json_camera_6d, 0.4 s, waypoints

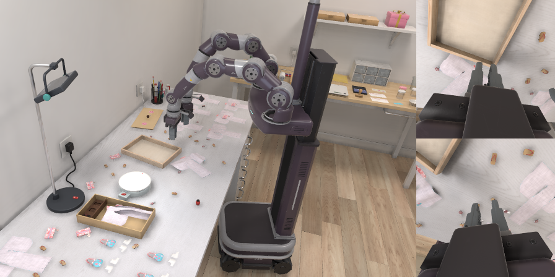R -128 -96 1849, -8 86 50, -45 -48 75, 24. L -181 -12 1725, -7 86 51, 26 -48 84, 14. Base. Camera 986, 7 -86 -51
{"right": {"position": [-0.128, -0.096, 1.849], "rotation": [-0.887, 0.170, -0.429, -0.455, -0.480, 0.750], "gripper": 0.024}, "left": {"position": [-0.181, -0.012, 1.725], "rotation": [-0.962, -0.196, 0.191, 0.263, -0.476, 0.839], "gripper": 0.014}, "base": [0.000, 0.000, 0.000]}

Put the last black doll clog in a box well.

{"right": {"position": [-0.131, -0.130, 1.908], "rotation": [-0.997, -0.046, -0.067, -0.034, -0.512, 0.858], "gripper": 0.024}, "left": {"position": [-0.179, 0.014, 1.680], "rotation": [-0.983, -0.145, 0.114, 0.171, -0.488, 0.856], "gripper": 0.014}, "base": [0.000, 0.000, 0.000]}
